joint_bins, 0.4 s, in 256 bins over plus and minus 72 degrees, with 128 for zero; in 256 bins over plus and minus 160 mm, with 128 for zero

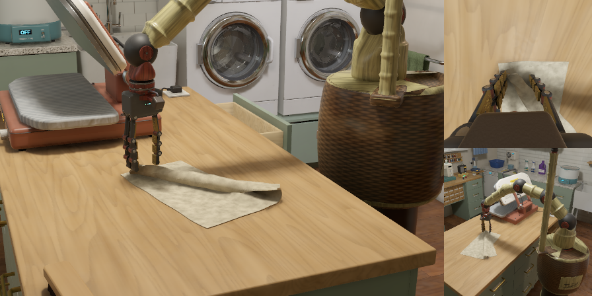R joints -50 49 21 60 0 50 80, 506 575 943, 0 0 -100, -49 -87 0, 55. Torso joints 338. Camera -306 1965 1505, 37 -87 -32, -92 -40 0

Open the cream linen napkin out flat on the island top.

128 128 128 128 128 128 128 113 128
